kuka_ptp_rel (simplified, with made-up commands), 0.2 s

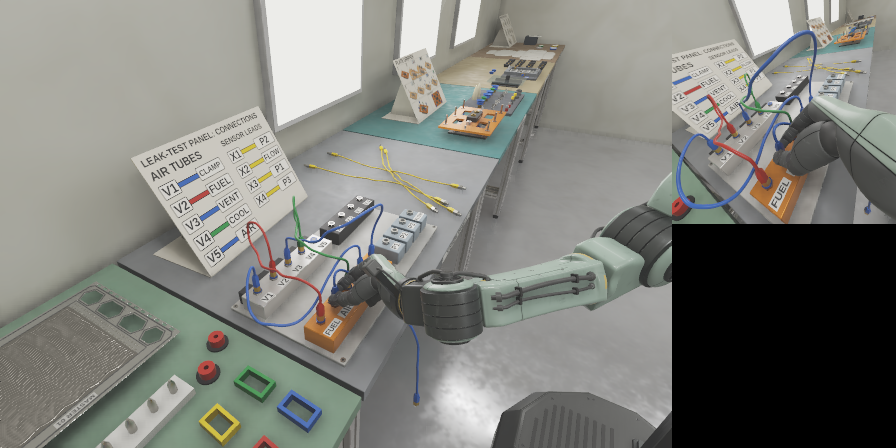R joints -52 29 66 -57 -84 144, 646 382 922, 73 21 -65, 27 -96 -1, 0, tips 21 46 148, 22 71 150, 8 53 76, -13 51 67. Torso joints 692. Base. Camera 373 808 1410, 45 -70 -55, -85 -53 -2

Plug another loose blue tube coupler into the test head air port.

PTP_REL {A1 -0.01, A2 -0.12, A3 1.06, A4 0.06, A5 -0.49, A6 -0.75}
